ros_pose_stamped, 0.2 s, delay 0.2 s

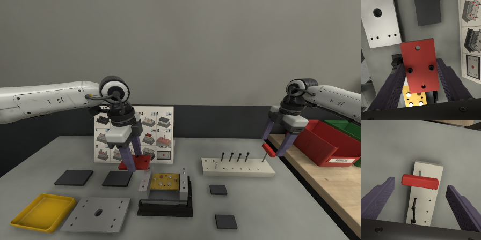R 565 -417 151, 0 1 -100, -100 2 0, 97. L 459 160 178, 0 0 -100, 100 -4 0, 58. Base. Camera 160 -1 527, 86 -1 -51, -1 -100 0
right_pose: {position: {x: 0.5654, y: -0.4169, z: 0.1511}, orientation: {x: -0.700, y: 0.714, z: 0.002, w: 0.001}}
right_gripper: {position: 0.0974}
left_pose: {position: {x: 0.4587, y: 0.1596, z: 0.1780}, orientation: {x: -0.721, y: -0.693, z: 0.003, w: 0.000}}
left_gripper: {position: 0.0579}
base: {forward: 0.0000, left: 0.0000, turn_left: 0.000}

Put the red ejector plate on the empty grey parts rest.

right_pose: {position: {x: 0.5652, y: -0.4169, z: 0.1512}, orientation: {x: -0.700, y: 0.714, z: 0.002, w: 0.001}}
left_pose: {position: {x: 0.4908, y: 0.2538, z: 0.1756}, orientation: {x: -0.720, y: -0.694, z: -0.001, w: 0.002}}
left_gripper: {position: 0.0477}
